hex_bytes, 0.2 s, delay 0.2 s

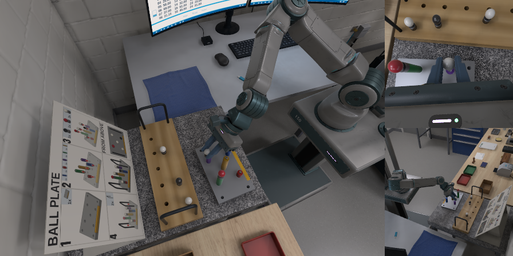R 42 635 300, -53 80 -28, -47 0 88, 21. Camera 1643, -1 85 53, 100 2 0

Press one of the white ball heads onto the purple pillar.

7D4808824800800800FFF
